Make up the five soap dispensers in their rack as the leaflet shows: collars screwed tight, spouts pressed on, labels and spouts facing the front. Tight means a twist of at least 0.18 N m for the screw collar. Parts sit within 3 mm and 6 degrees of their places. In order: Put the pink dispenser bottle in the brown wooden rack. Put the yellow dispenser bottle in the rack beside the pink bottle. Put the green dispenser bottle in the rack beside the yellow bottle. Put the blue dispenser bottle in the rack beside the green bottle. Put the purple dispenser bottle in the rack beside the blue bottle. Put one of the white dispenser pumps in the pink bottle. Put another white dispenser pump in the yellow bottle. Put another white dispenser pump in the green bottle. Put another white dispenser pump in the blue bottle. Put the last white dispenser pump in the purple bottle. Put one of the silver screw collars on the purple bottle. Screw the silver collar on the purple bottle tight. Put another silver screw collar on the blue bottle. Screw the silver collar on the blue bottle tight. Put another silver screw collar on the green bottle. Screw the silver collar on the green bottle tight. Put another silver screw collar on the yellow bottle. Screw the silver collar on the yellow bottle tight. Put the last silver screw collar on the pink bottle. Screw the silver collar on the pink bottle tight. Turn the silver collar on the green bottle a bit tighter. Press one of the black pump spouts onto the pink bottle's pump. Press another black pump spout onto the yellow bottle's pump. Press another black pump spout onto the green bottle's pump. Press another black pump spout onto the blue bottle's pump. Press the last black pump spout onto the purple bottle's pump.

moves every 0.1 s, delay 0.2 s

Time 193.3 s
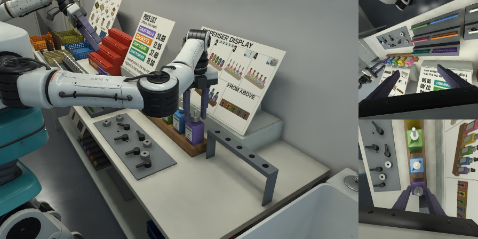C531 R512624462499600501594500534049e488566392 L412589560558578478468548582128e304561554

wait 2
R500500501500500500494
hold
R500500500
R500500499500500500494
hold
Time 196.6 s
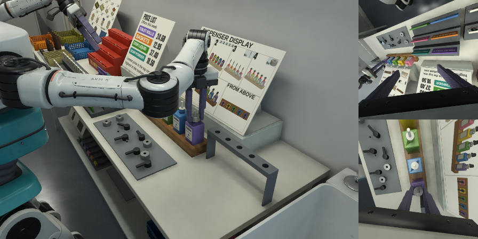C531 R512624462500600501598500522032e488567392 L412589560558578478468548582128e304561554

R500500500500515500500
R500500500500515500500
R500500500500515500500
R500500500500515500500
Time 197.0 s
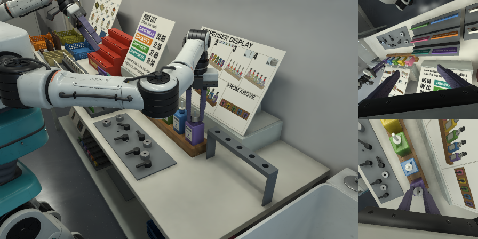C531 R512624462500600501600500499032e488567391 L412589560558578478468548582128e304561554

R500500500500514500500
R500500500500514500500
R500500500500515500500
R500500500500515500500
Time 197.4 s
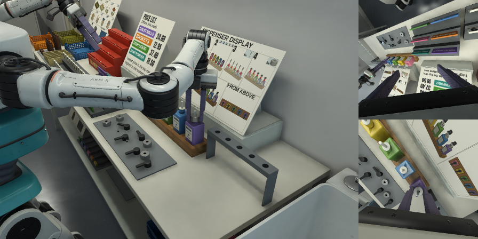C531 R512624462500600501597500476032e488567391 L412589560558578478468548582128e304561554

R500500500500515500500
R500500500500515500500
R500500500500515500500
R500500500500515500500
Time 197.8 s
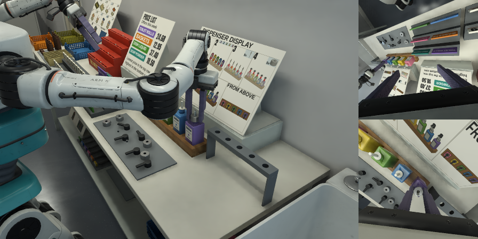C531 R512624462500600501589501454032e487567391 L412589560558578478468548582128e304561554

R500500500500515500500
R500500500500511500500
hold
R500500500499501500500
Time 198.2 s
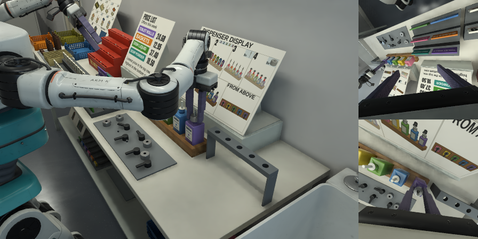C531 R512624462500600501577501437032e487567391 L412589560558578478468548582128e304561554

hold
R500500500500500500500
R500500500500508500500
R500500500500523500500
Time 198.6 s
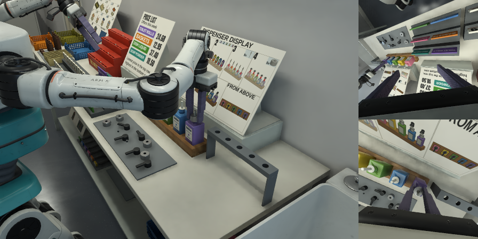C531 R512624462500600501577501436032e488567391 L412589560558578478468548582128e304561554

R500500500500533500500
R500500500500536500500
R500500500500536500500
R500500500500536500500
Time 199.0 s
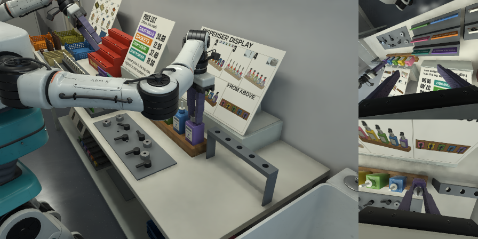C531 R512624462500600501542501409032e487568391 L412589560558578478468548582128e304561554

R500500500500536501500
R500500500500536501500
R500500500499536501500
R500500500499536500500
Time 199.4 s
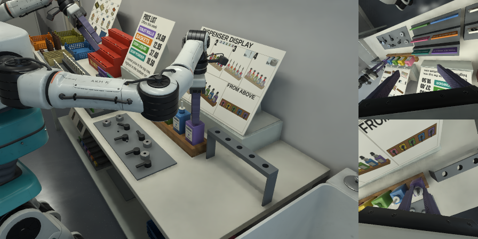C531 R512624462500600501487501401032e487568391 L412589560558578478468548582128e304561554

R500500500500536500500
R500500500500536501500
R500500500500536501500
R499500500500536500500
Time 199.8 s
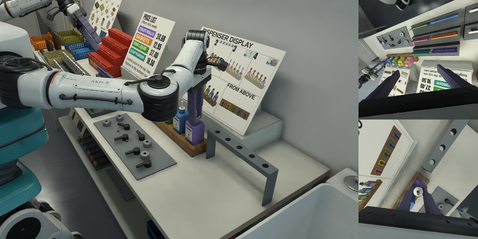C531 R512624462500600500437500423032e487569392 L412589560558578478468548582128e304561554

R499500500500536500500
R500500500500528501500
R500500500500513501500
hold
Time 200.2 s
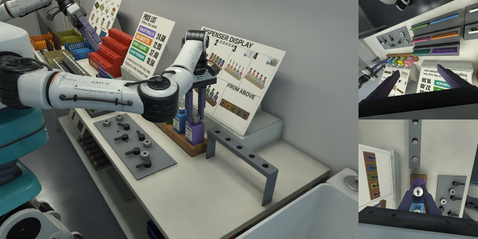C531 R512624463500600500407500463032e487569392 L412589560558578478468548582128e304561554

hold
R500500500500500500517
hold
hold
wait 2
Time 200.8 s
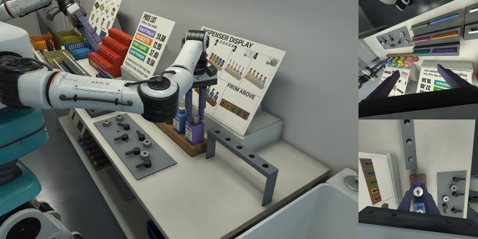C531 R512624463500600500406500466032e487569392 L412589560558578478468548582128e304561554

hold
hold
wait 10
R500500500500493500500
R500500500500481500500
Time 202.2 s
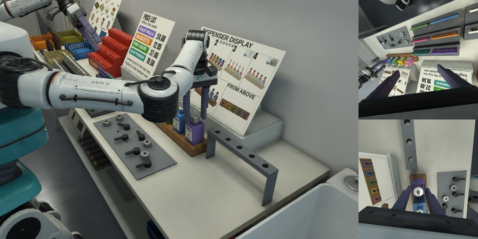C531 R512624463500600500407500464049e487569392 L412589560558578478468548582128e304561554

R500500500500473500500
R500500500500470500500
R500500500500470500500
R500500500500470500500
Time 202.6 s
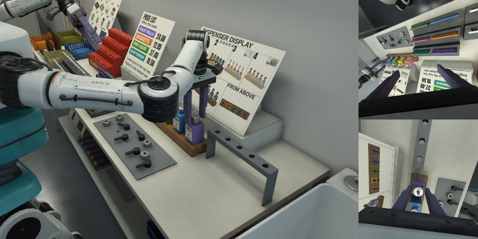C531 R512624463500600500425500434049e487569392 L412589560558578478468548582128e304561554

R500500500500470499500
R500500500501470499500
R500500500500470500500
R500500500500470500500
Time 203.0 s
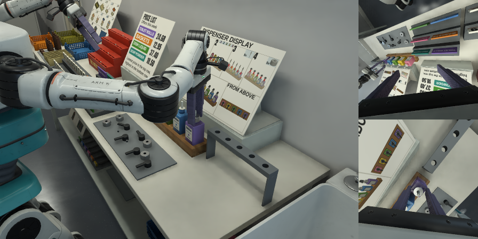C531 R512624462501600501463501407049e487569391 L412589560558578478468548582128e304561554

R500500500500470500500
R500500499500470500500
R500500500500470500500
R500500500500471500500
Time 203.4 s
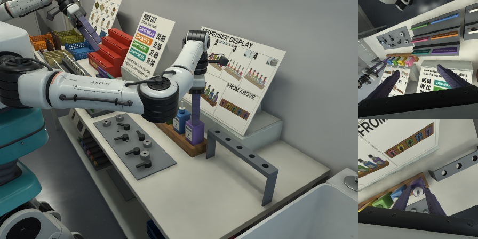C531 R512624462500600501508501400049e487569391 L412589560558578478468548582128e304561554

R499500500500471500500
R499500500500470500500
R500500500501470500500
R500500501501470500500
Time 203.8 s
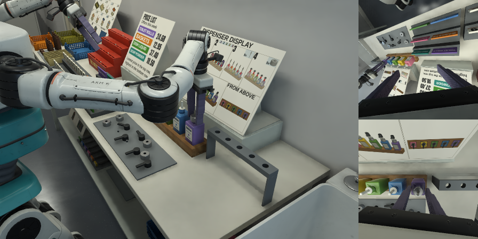C531 R512624462500600501557501418049e487569392 L412589560558578478468548582128e304561554

R500500500500470499500
R500500500500470499500
R500500500500470500500
R500500500500470500500
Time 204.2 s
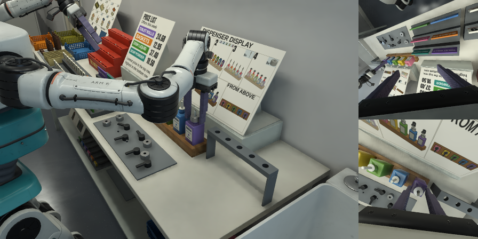C531 R512624462500600501585501447049e487569391 L412589560558578478468548582128e304561554

R500500500500470500500
R500500500500470500500
R500500500500470500500
R500500500500471500500
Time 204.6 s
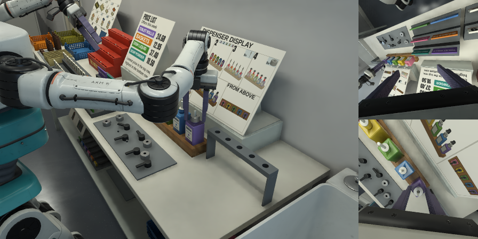C531 R512624462500600501600501491049e487569392 L412589560558578478468548582128e304561554

R500500500500471500500
R500500500500477500500
R501500500500489500500
hold
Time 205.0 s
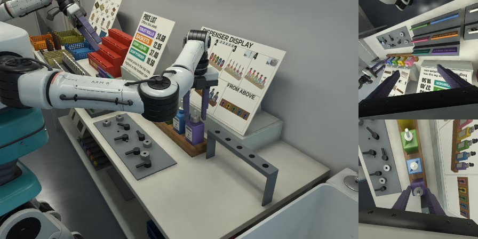C531 R512624462499600501595501532049e487569392 L412589560558578478468548582128e304561554

hold
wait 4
R499500500500500500494
hold
R500500499
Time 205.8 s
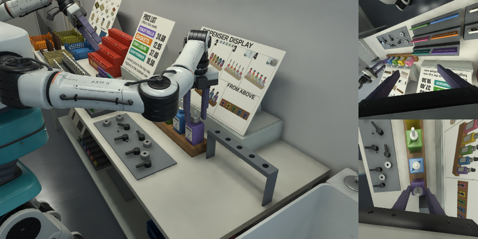C531 R512624462499600501594501534049e487569392 L412589560558578478468548582128e304561554

R501500499500500500494
R500500500
R500500500500500500494
hold
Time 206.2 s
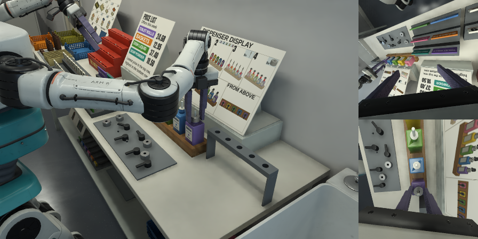C531 R512624462499600501594501534038e487569392 L412589560558578478468548582128e304561554

R500500500500500500494
hold
hold
hold
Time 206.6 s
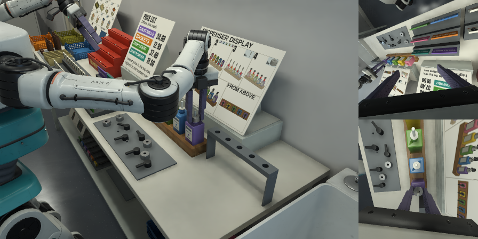C531 R512624462499600501594500534032e487569392 L412589560558578478468548582128e304561554

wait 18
R500500500500509500500
R500500500500525500500
R500500500500536500500
R500500500500538500500
R500500500500538500500
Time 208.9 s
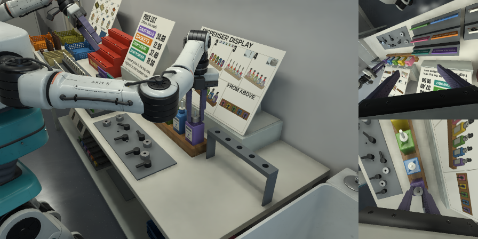C531 R512624462499600501600501502032e487570392 L412589560558578478468548582128e304561554

R500500500500539500500
R500500500500539500500
R500500500500539500500
R500500500500538500500
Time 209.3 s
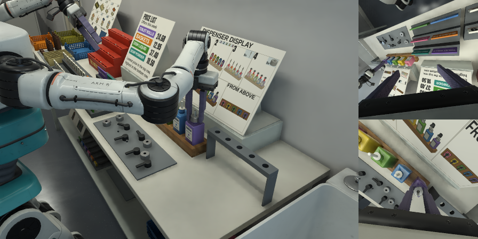C531 R512624462500600501584501446032e487570392 L412589560558578478468548582128e304561554

R500500500500538501500
R500500500500539501500
R499500500500539500500
R499500500499539500500
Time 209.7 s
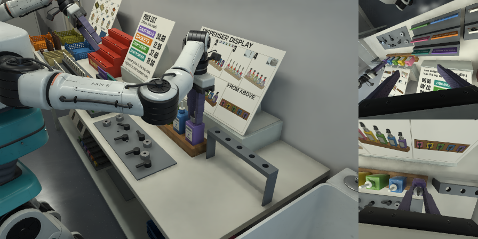C531 R512624462500600501539501408032e487571391 L412589560558578478468548582128e304561554

R500500500500539501500
R500500500500538501500
R500500500500538501500
R500500500500539501500
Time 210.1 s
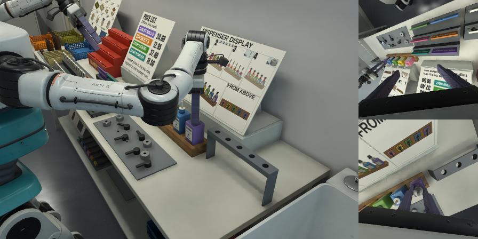C531 R512624462501600501480501402032e487572392 L412589560558578478468548582128e304561554

R500500500500539500500
R500500500500539500500
R500500500500539501500
R500500500500538501500
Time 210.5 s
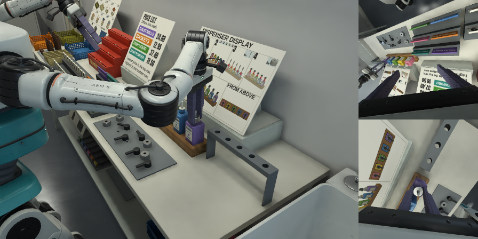C531 R512624462501600501428501430032e487572392 L412589560558578478468548582128e304561554

R499500500500529500500
R499500500500514500500
hold
hold
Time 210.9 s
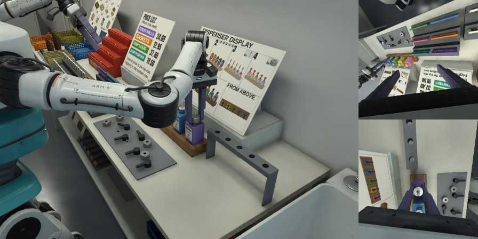C531 R512625463501600500406501466032e487573392 L412589560558578478468548582128e304561554

R500500500500500500517
hold
hold
hold
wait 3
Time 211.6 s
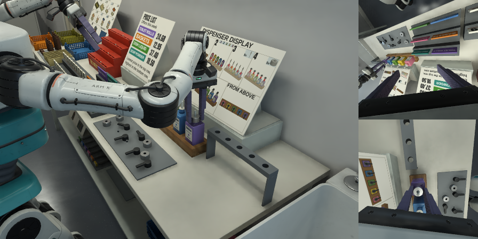C531 R512625463501600500406501466049e487573392 L412589560558578478468548582128e304561554

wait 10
R500500500500493500500
R500500500500481500500
R500500500500473500500
R500500500500470500500
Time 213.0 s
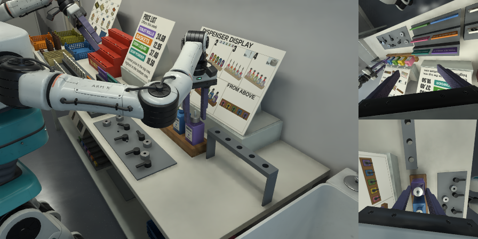C531 R512625463501600500409501458049e487573392 L412589560558578478468548582128e304561554

R500500500500470500500
R501500500500470499500
R501500500500470499500
R500500500500470500500
